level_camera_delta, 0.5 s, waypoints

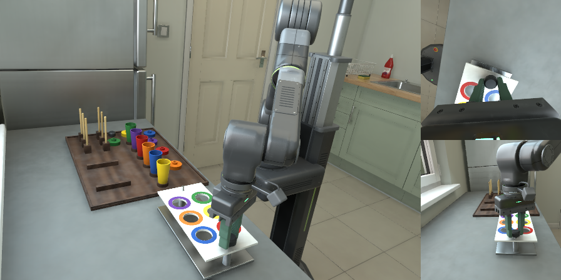R 82 444 531, 0 100 0, -56 0 -83, 29. Base. Camera 523, 4 39 92, 100 -9 0

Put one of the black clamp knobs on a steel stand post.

R499500500500499500515 B500500500
